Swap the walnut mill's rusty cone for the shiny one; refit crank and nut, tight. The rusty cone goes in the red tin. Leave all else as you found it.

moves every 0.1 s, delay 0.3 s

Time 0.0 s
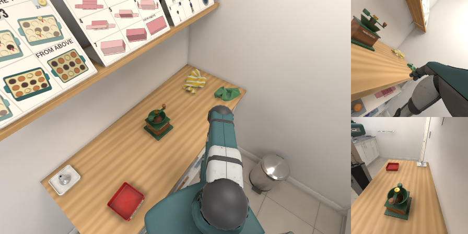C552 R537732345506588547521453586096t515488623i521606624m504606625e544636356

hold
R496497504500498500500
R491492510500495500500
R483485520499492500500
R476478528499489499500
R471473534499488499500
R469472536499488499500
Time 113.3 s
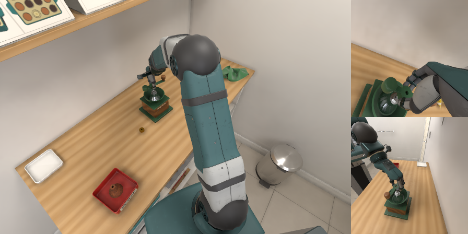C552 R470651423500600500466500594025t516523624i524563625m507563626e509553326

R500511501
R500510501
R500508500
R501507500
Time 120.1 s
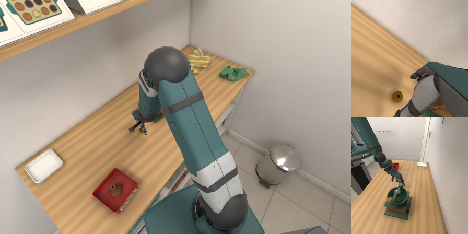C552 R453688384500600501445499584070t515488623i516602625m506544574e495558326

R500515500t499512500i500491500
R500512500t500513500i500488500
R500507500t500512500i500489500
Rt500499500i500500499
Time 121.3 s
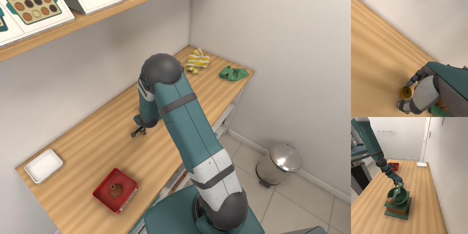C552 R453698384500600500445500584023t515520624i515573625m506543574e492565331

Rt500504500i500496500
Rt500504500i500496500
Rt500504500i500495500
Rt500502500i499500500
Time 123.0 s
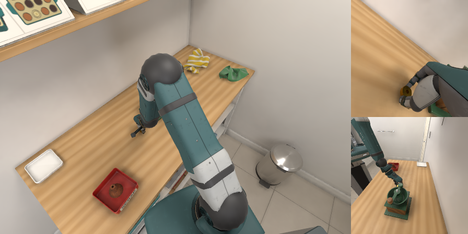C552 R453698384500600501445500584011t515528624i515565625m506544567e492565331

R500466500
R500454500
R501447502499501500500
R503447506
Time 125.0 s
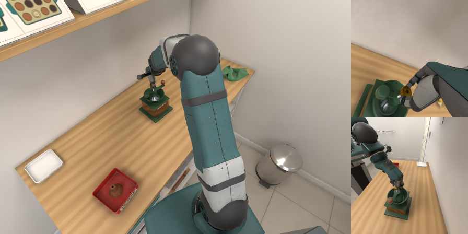C552 R470652423500600500466500594012t515528624i515565625m506545564e509553326

R501507501
R501507501
R500507500
R500506500
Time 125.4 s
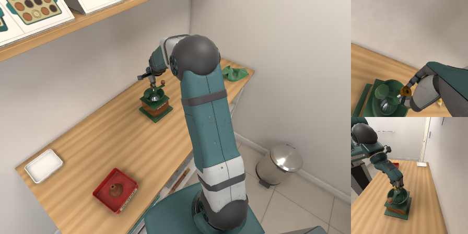C552 R470652423500600500466500594012t515528624i515565625m506545564e509553327

R500506500
R500506500
hold
R500502500
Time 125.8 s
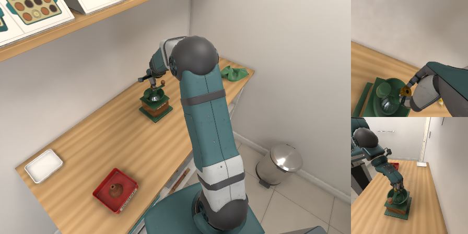C552 R470655423500600500466500594012t515528624i515565625m506545564e509554328

hold
hold
Rm500500501
Rt500500499i500500499m500500502
Rt500495500i500505500m500500503
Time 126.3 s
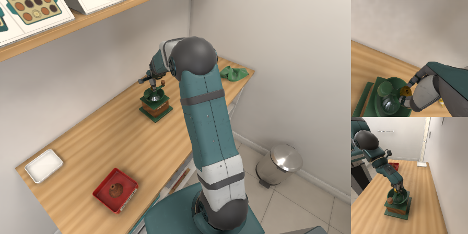C552 R470657423500600501466499594012t516528624i516565625m506545564e508555329

Rt496496500i504504500
Rt490499500i510501500m500500502
Rt485505500i514495500m500500502
Rt486508500i513493500
Rt494509500i506492500m500500502
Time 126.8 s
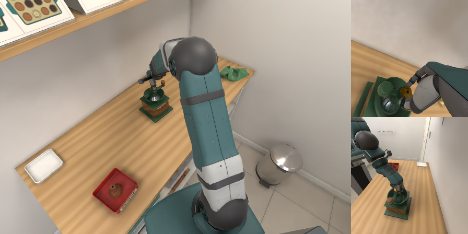C552 R470657423500600500466500594018t513524624i518569625m506545567e508555329

Rt504511499i498489498
Rt510513499i492486497
Rt513509500i493489497m500500501
Rt512508499
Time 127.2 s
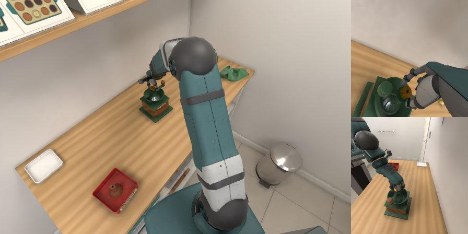C552 R470657423500600500466500594005t499532624i532561625m506545569e508555329

Rt512509499i494490496
Rt512510497i493490495
Rt512510497i492490495
Rt513511496i492489495
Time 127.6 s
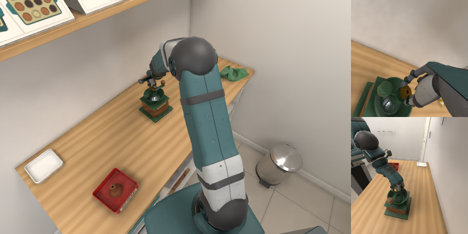C552 R470657423500600500466500594004t503533624i529559626m506544570e508555329

Rt513513495
Rt512514495i495487495
hold
Rt505500500i497501500
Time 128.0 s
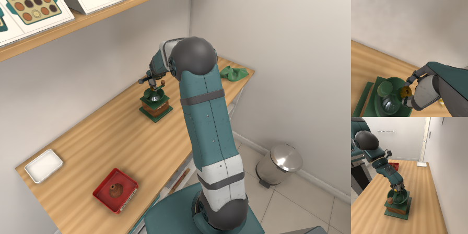C552 R470657423500600500466500594010t509529624i521563625m506545570e508555329

Rt502498500i498503500m500500501
Rt502496500i499505500
Rt499497500i501503500
Rt492499500i507501500
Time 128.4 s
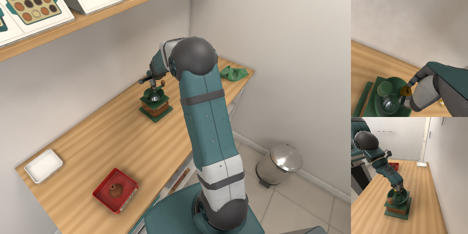C552 R470657423500600500466500594013t516527624i515566625m506545570e508555329

Rt485503500i513497500
Rt484507500i515493500
Rt490508499i510492499
Rt499510499i501490498
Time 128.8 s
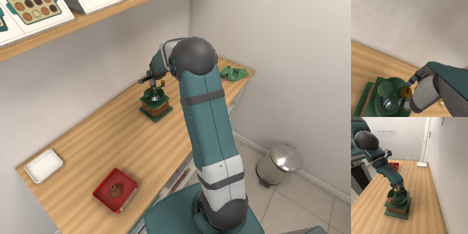C552 R470657423500600500466500594018t512524624i519569625m506545571e508555329

Rt507513499i494488497
Rt511514498i493487496
Rt512509499i494490497
Rt513508499
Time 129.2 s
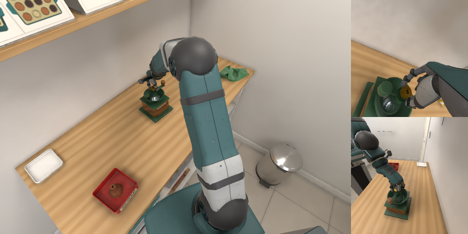C552 R470657423500600500466500594004t500533624i531559624m506545571e508555329

Rt513508498i493490496
Rt513510497i493490495
Rt513511496i493490495
Rt513512496i493489495
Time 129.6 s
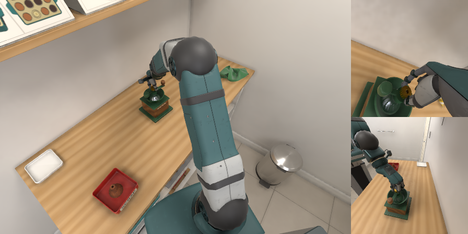C552 R470657423500600500466500594004t503533624i529559625m506545571e508555329

Rt512514496i494488496
Rt510515496i495487496
Rt508516495
Rt503499499i498501500
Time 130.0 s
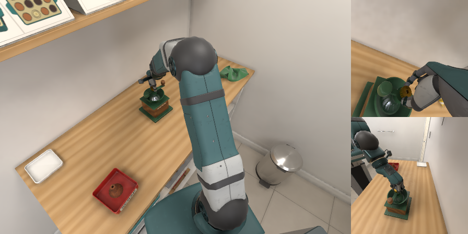C552 R470657423500600500466500594011t511528624i520564625m506545571e508555329

Rt502496499i500504500
Rt501496500i500504500
Rt495497500i504503500
Rt487501500i511499500
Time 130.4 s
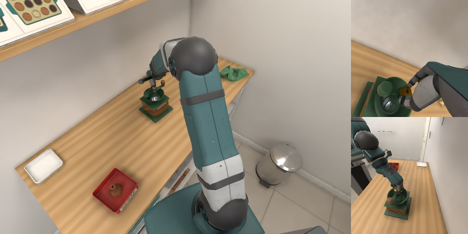C552 R470657423500600500466500594013t516527624i515566625m507545571e508555329

Rt483506500i515495500
Rt486508500i513493500
Rt496509500i505491499
Rt505512499i497488498
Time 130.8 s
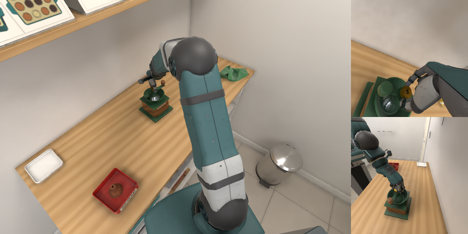C552 R470657423500600500466500594017t508525624i523568625m506545571e508555329

Rt510514498i492486496
Rt512509499i493490497
Rt512508499
Rt513508498i494490496
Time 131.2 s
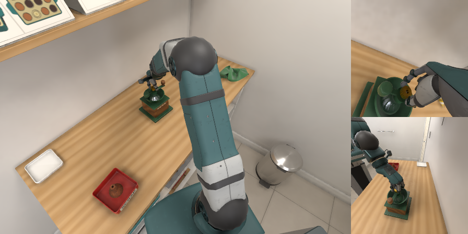C552 R470657423500600500466500594002t501534624i530558625m506545571e508555329

Rt512510497i493490495
Rt513511497i493490495
Rt512512496i493489495
Rt512513495i494488495
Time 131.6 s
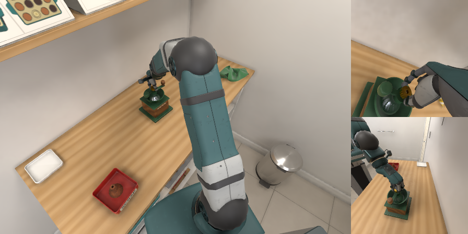C552 R470657423500600500466500594006t504531624i527560626m506545571e508555329

Rt511514495i495487495
Ri498486496
Rt504500500i498501500
Rt502497500i499504500
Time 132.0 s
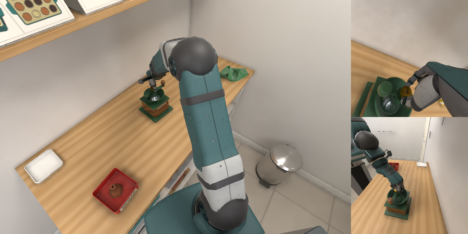C552 R470657423500600500466500594011t512528624i518564625m506545571e508555329

Rt502496500i499505500
Rt498497500i502503500
Rt490500500i508500500
Rt484504500i514496500
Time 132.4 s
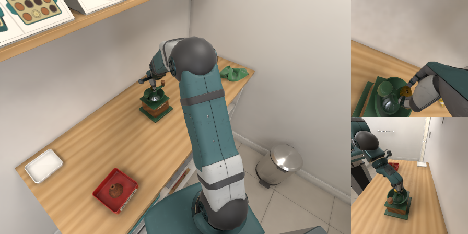C552 R470657423500600500466500594015t517526624i515567625m507545571e508555329

Rt484508500i514493500
Rt491509499i508492499
Rt502511499i500490498
Rt509513499i494487497
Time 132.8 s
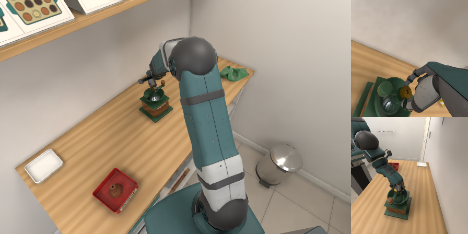C552 R470657423500600500466500594016t508525624i524568625m506545571e508555329

Rt511513498i493487496
Rt512508499i494490497
Ri493491497
Rt513508498i493491496
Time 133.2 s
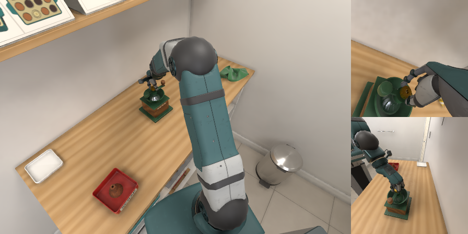C552 R470657423500600500466500594002t501535624i530558625m506545571e508555329

Rt513509497i493490495
Rt513511496i493489495
Rt513512496i493489495
Rt512514496
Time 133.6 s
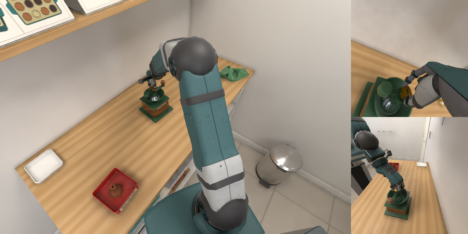C552 R470657423500600500466500594007t504531624i526561625m506545571e508555329

Rt510515496i497487496
Rt508516495
R500500500t503498499i498502500
Rt502495499i499505500
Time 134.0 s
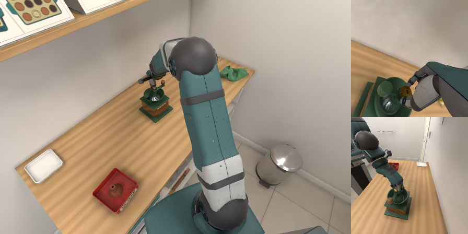C552 R470657423500600500466500594011t513528624i518564625m506545571e508555329

Rt500496500
Rt494498500i506502500
Rt486502500i512498500
Rt483507500i515494500
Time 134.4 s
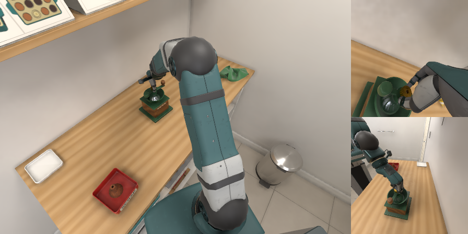C552 R470657423500600500466500594016t517525624i515568625m507545571e508555329

Rt488508500i511492500
Rt498510500i503491499
Rt507512499i496488497
Rt511514498i492486496
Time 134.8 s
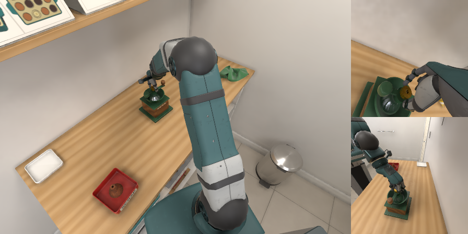C552 R470657423500600500466500594015t504526624i527567625m506545571e508555329

Rt512509499i493490497
hold
Rt512508498i494490496
Rt512510497i494490495
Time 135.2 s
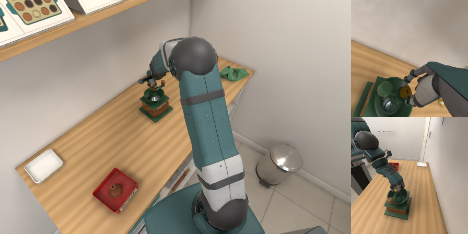C552 R470657423500600500466500594002t501535624i529559625m506545571e508555329

Rt513511496i493489495
Rt513512496i493489495
Rt512513495i494488495
Rt511515495i496487495
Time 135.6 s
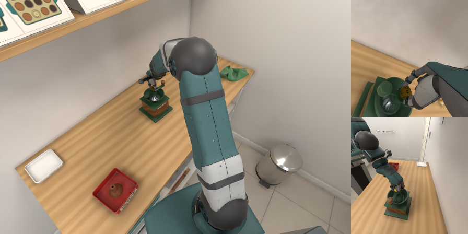C552 R470657423500600500466500594007t506531624i525562625m506545571e508555329

Ri498486496
Rt504500500i498501500
Rt502497500i499504500
Rt501496500i499505500
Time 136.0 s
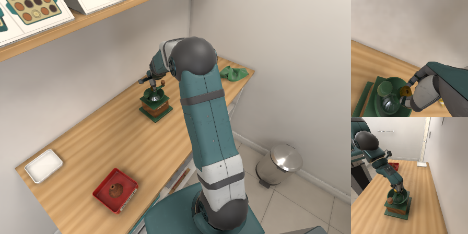C552 R470657423500600500466500594012t515528624i516564625m506545571e508555329

Rt496497500i503503500
Rt489500500i510500500
Rt484505500i515495500
Rt485508500i514493500
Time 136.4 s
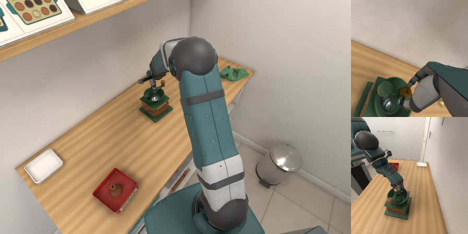C552 R470657423500600500466500594017t517525624i515569625m507545571e508555329

Rt493509499i506492499
Rt504511499i498489498
Rt510514498i492486496
Rt512509499
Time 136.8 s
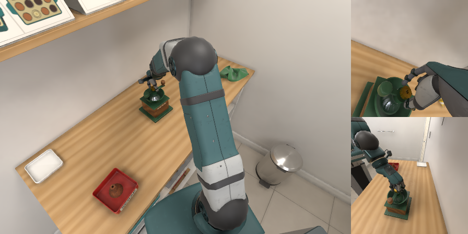C552 R470657423500600500466500594010t499529625i531564625m506545571e508555329

Rt512508499
Rt512508499
Rt512509498i494490496
Rt512510497i492490496
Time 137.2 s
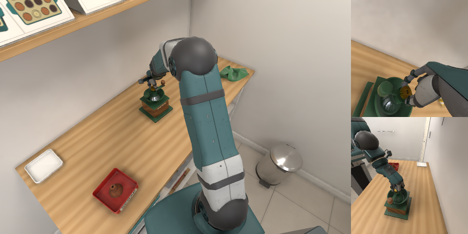C552 R470657423500600500466500594003t502534624i529559625m506545571e508555329

Rt513511496i492490495
Rt513512496i493488495
Rt512514495i495487495
Rt510515495
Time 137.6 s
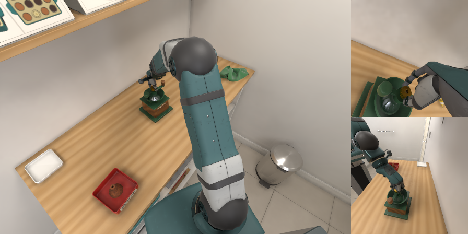C552 R470657423500600500466500594008t506530624i524562626m506545571e508555329

Rt504500499i497501500
Rt503498499i499503500
Rt502496500i499505500
R500500500t499497500i501504500
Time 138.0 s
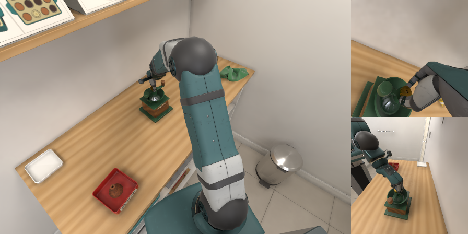C552 R470657423500600500466500594012t515528624i516564625m506545571e508555329

Rt492499500i507501500
Rt485503500i513497500
Rt484507500i515493500
Rt490509500i510492500
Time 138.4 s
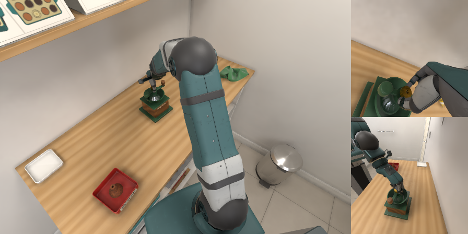C552 R470657423500600500466500594018t516524624i516569625m507545571e508555329

Rt499510500i501490499
Rt507513499i494487497
Rt511513498i492486496
Rt512508499i494490496
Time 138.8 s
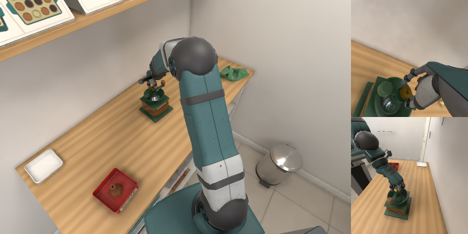C552 R470657423500600500466500594007t499531624i532562625m506545571e508555329

Ri494490496
Rt513509498i494490495
Rt513510497i493490495
Rt513511496i492490495
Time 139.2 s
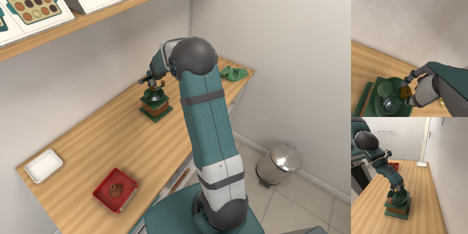C552 R470657423500600500466500594003t502534624i529559625m506545571e508555329

Rt513512496
Rt512513496i494488496
Rt511515496i496487496
Rt509515495
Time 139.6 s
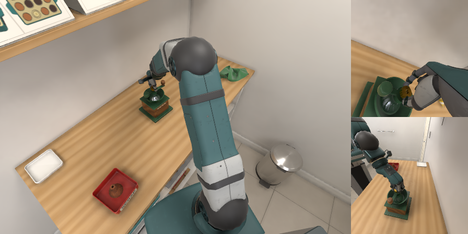C552 R470657423500600500466500594009t508529624i522563625m506545571e508555329

Rt503499499i498501500
Rt502496499i499504500
Rt500496500i499505500
Rt495498500i504503500
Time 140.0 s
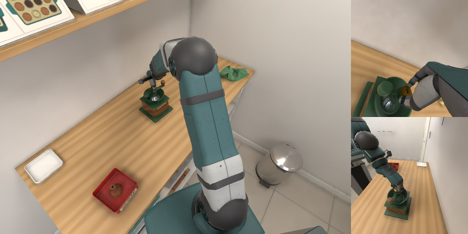C552 R470657423500600500466500594012t516528624i515565625m506545571e508555329

Rt488501500i511499500
Rt484506500i516494500
Rt486508500i513493500
Rt495509500i505491499
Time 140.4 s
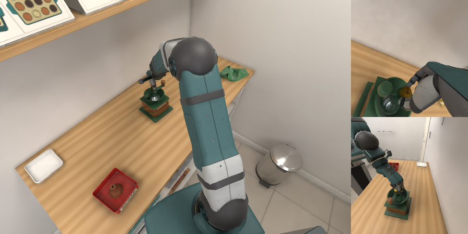C552 R470657423500600500466500594018t516524624i516569625m507545571e508555329

Rt505512499i496489497
Rt511514498i492486496
Rt512509499i493490497
Rt512508499
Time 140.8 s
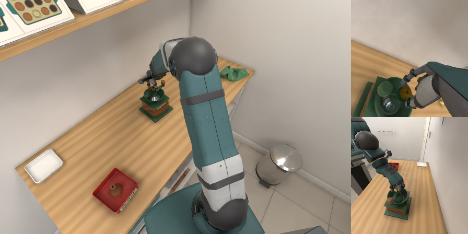C552 R470657423500600500466500594005t500533624i532560625m506545571e508555329

Rt512508498i494490496
Rt512510497i494490495
Rt513511497i493490495
Rt513512496i493489495
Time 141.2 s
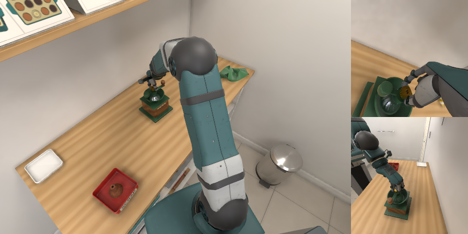C552 R470657423500600500466500594005t503533624i528560625m506545571e508555329

Rt513513496i494488496
Rt511514495i495487495
Rt510515495i497486496
Rt504500499i497501500
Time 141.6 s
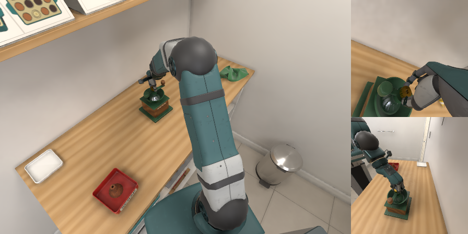C552 R470657423500600500466500594010t510529624i521563625m506545571e508555329

Rt502497500i498504500
Rt501496500i499505500
R500500500t498497500i502503500
Rt491500500i509501500
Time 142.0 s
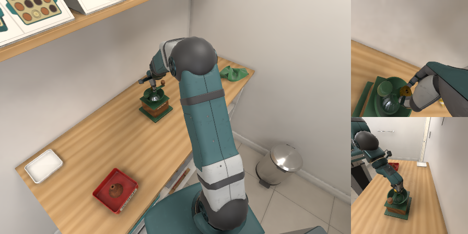C552 R470657423500600500466500594014t516527624i515565625m506545571e508555329

Rt485504500i514496500
Rt484508500i514493500
Rt491509499i508492499
Rt501511499i500490498
